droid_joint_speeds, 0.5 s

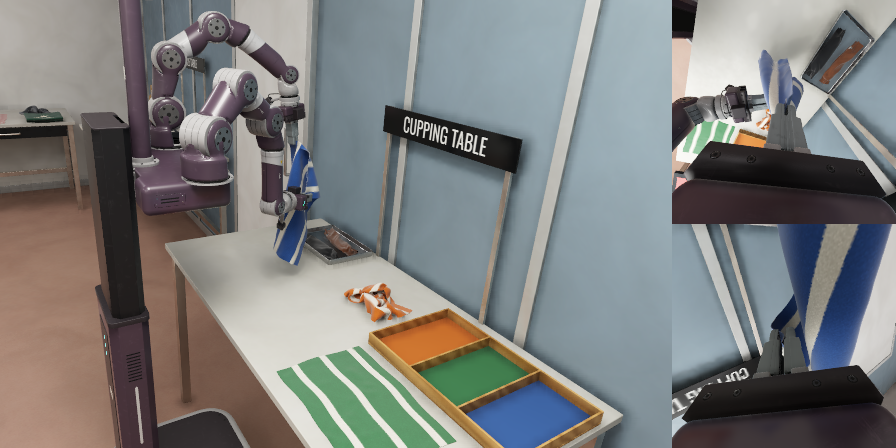R joints -29 46 70 62 -2 -80 0, 500 67 321, 84 52 -14, -52 85 1, 9. L joints -7 6 37 83 0 47 -64, 475 138 509, 11 -2 -99, 94 33 10, 3. Torso joints 991. Base. Camera -340 -1425 885, 51 78 -36, 85 -52 6

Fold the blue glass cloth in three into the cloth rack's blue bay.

[-0.01, 0.01, 0.00, -0.01, 0.01, -0.02, -0.01, 0.96, 0.00, 0.00, 0.00, 0.00, 0.00, 0.00, 0.00, 0.97, 0.000, 0.000, 0.000, 0.000]
